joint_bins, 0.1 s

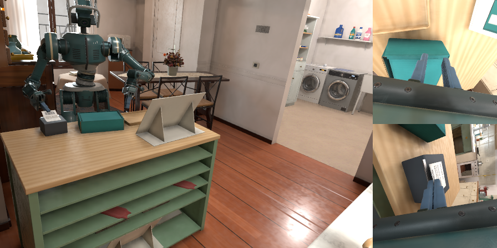R joints -20 21 13 117 64 -44 53, 437 -272 101, 81 43 -41, 41 9 91, 0. L joints 48 39 -49 97 59 -81 -52, 532 175 135, 29 -25 -92, 95 -3 31, 28. Torso joints 453. Base. Camera 2098 -286 663, -81 47 -36, 47 88 10

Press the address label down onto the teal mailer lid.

131 129 129 133 123 123 137 1 128 128 128 129 128 128 128 66 128 128 128 128
